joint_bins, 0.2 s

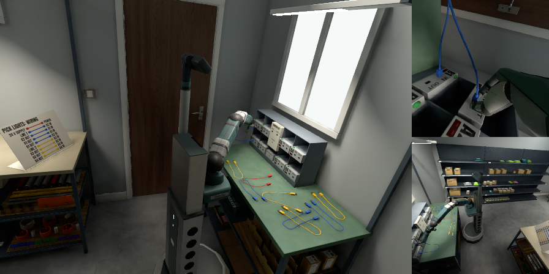R joints -38 56 54 3 -74, 751 499 229, 88 -5 -47, 4 100 -4, 5, tips 17 32 125, 16 58 126, 7 45 62. Torso joints 637. Base. Camera -515 -910 918, 44 79 -41, 89 -45 10

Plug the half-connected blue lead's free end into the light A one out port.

128 130 125 130 128 0 128 128 128 128 128 128 128 128 128 128 128 128 128
